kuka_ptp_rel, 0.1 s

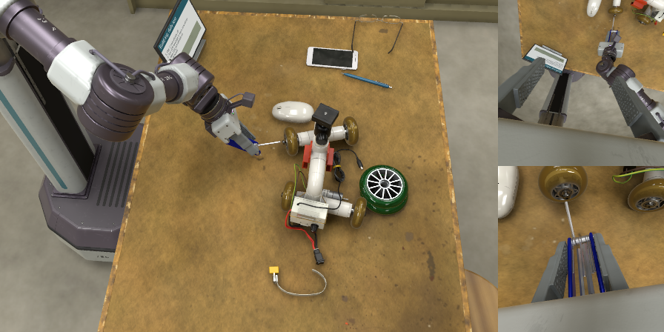R joints 72 37 -117 100 -35 -54 -63, 558 -228 846, 59 -11 -80, 25 -92 31, 36. L joints 146 -15 -140 76 -30 66 -166, 511 -68 1290, 0 0 -100, 0 -100 0, 104. Torso joints 835. Camera 629 -891 1896, -6 50 -86, 100 8 -2

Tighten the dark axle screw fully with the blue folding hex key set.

R: PTP_REL {A1 0.14, A2 -0.21, A3 -0.05, A4 -0.38, A5 -0.05, A6 0.32, A7 0.03}
R: GRIP(0.1)
L: PTP_REL {A1 -0.01, A2 0.06, A3 -0.02, A4 0.05, A5 0.01, A6 -0.03, A7 -0.03}
